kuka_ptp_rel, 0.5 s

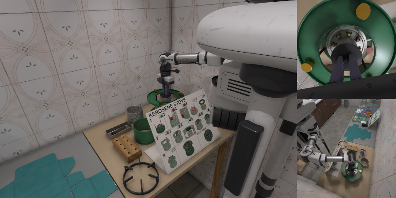R joints 64 104 -97 88 -76 83 -69, 770 -200 204, 0 0 -100, -100 -1 0, 13. Torso joints 660. Base. Camera 21 462 671, 73 -51 -45, -59 -80 -5

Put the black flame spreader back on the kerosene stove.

PTP_REL {A1 0.07, A2 -0.30, A3 -0.27, A4 0.19, A5 -0.29, A6 -0.38, A7 0.07}
GRIP(27.9)
